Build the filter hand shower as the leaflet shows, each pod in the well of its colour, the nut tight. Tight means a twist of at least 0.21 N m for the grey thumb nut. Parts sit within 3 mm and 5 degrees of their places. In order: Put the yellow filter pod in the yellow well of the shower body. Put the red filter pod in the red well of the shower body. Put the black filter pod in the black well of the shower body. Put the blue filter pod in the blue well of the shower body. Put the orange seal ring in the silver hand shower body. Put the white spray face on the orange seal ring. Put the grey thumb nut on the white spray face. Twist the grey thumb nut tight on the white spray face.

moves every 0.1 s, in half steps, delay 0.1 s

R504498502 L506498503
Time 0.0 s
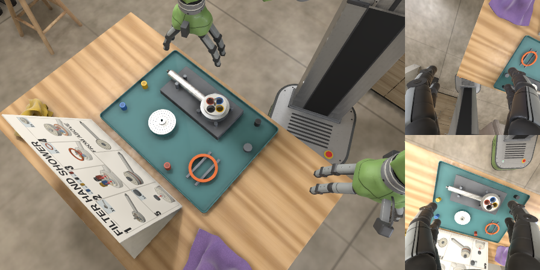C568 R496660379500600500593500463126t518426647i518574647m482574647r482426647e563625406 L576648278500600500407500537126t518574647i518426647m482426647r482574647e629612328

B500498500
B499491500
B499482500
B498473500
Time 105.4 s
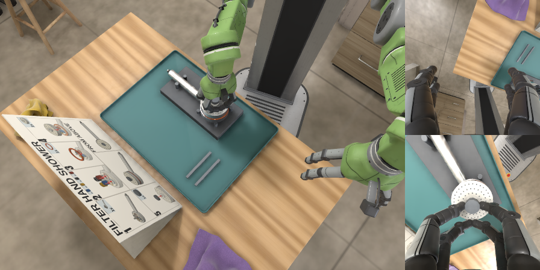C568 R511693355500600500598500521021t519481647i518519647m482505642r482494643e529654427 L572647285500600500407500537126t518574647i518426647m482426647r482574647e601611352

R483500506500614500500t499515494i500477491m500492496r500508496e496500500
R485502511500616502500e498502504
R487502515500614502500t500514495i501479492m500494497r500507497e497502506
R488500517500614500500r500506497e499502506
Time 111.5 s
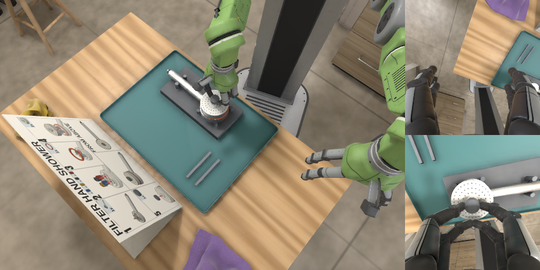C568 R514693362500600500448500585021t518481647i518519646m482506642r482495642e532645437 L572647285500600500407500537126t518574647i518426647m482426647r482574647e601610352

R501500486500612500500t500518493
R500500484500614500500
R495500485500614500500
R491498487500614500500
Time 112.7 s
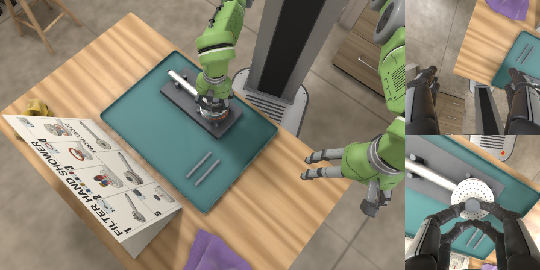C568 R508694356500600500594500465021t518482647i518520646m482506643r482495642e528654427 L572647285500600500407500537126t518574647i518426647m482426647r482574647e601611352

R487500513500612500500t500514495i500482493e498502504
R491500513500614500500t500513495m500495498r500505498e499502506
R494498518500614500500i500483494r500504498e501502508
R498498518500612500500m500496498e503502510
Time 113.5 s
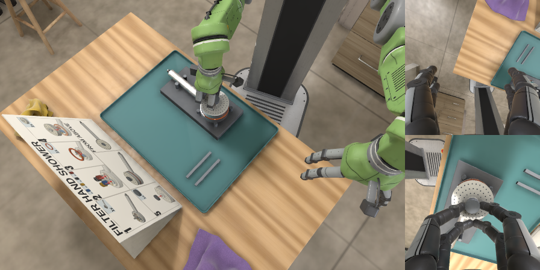C568 R506694362500600500458500409021t518482647i518519646m482507643r482494642e529654432 L572647285500600500407500537126t518574647i518426647m482426647r482574647e601610352

R509500511500592500500e503510506
R507498507500570500500t500510497i500487496m500496499r500503499
R504498504500538500500t500503499i500496499m500499500r500501500
Rt500499500i500501500m500501500r500499500
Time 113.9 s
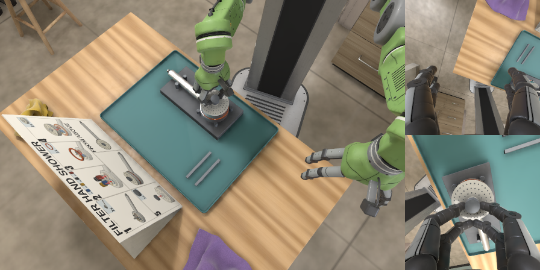C568 R508694364500600500414500449022t518481647i518519646m482507643r482494643e530656434 L572647285500600500407500537126t518574647i518426647m482426647r482574647e601611352

Ri500502500m500501500r500499500
Rt500499500i500502500m500502500r500498500
Rt500499500i500503500m500503500r500497500
R500500500500496500500t500495499i500506500m500508501r500492501
R498498498500474500500t500493499i500507500m500514502r500486502
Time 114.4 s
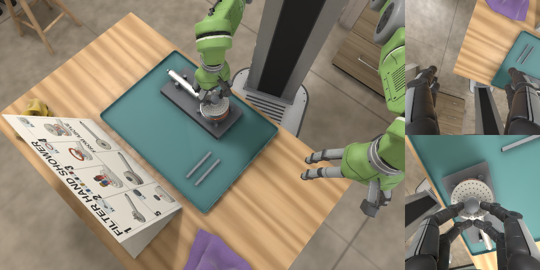C568 R508693364500600500413500451027t518478648i518522647m482509643r482492643e530656434 L572647285500600500407500537126t518574647i518426647m482426647r482574647e601611352

R494498497500448500500t500495499i500504500m500514503r500486503
R491498493500418500500t500499500i500501500r500489502
R491498489500394500500m500506502r500493502
R493496485498386500500
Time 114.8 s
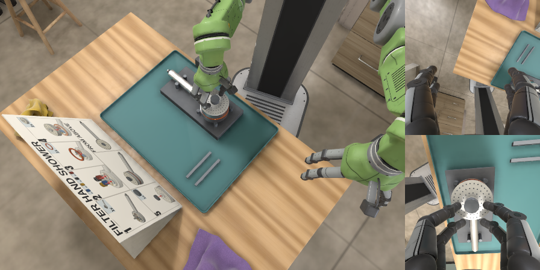C568 R507694363500600500436500423039t518473647i518527647m482523646r482478645e529654433 L572647285500600500407500537126t518574647i518426647m482426647r482574647e601611352

R498498484498382500500m500502500
R502498484500384502500
R505496484500382502500
R509496487500382500500
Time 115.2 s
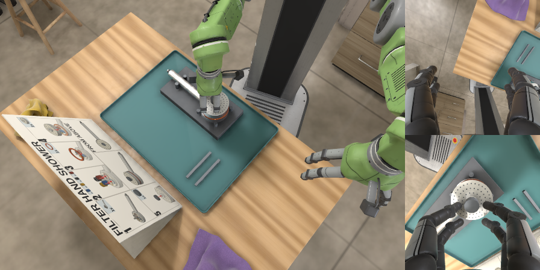C568 R505693360500600500505500400037t518474647i518527647m482526647r482474647e528650430 L572647285500600500407500537126t518574647i518426647m482426647r482574647e601611352

R511498489500382500500
R513498493500384500500
R515498495498384500500
R516498498498384500500
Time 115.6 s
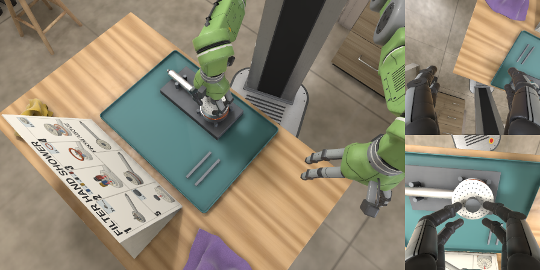C568 R507693356500600500585501448037t518474647i518527647m482526646r482474647e529646429 L572647285500600500407500537126t518574647i518426647m482426647r482574647e601611352

R518500500500384500500
R520500504500384500500e504500500 Le498498498
R519500508500382500500e504506504
R517500512500382500500e505504507
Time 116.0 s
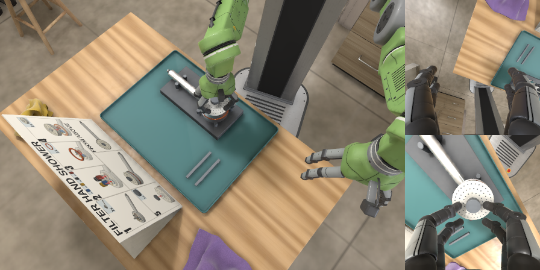C568 R511693355500600500595500530037t518474647i518527647m482526646r482474647e530644430 L572647285500600500407500537126t518574647i518426647m482426647r482574647e601610352

R513498513500382500500
R509500515500384500500
R506500517500382500500
R502500520500382500500
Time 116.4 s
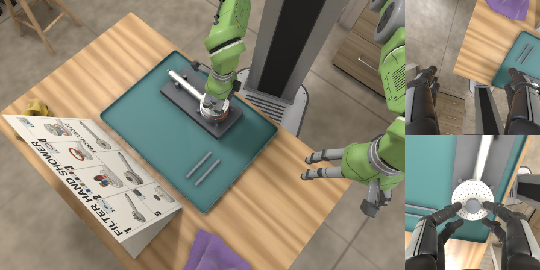C568 R514693357500600500539500592037t518474647i518527647m482526646r482474647e531643433 L572647285500600500407500537126t518574647i518426647m482426647r482574647e601610352

R500500522500382500500
R496498520500384500500
R492498517500386500500
R491500515500404500500
